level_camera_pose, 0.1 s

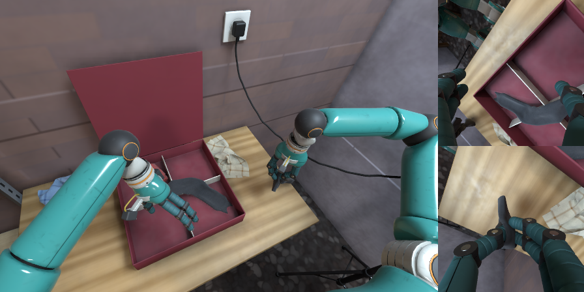R 241 568 384, -4 100 2, -85 -4 52, 0, tips 0 -8 146, 12 5 147, -12 5 148. L -81 540 224, 34 93 -15, -85 38 37, 120, tips 0 70 145, 12 -68 146, -12 -68 146. Base. Camera 1447, 6 75 65, 100 -8 0
R560642346496600502415496552000t500500500i500500500m500500500 L480635306534593485415538537120t500500500i500500500m500500500 B500500500

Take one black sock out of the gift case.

R558644343498600501413498550000t500514493i500490496m500488494 Lm500500501
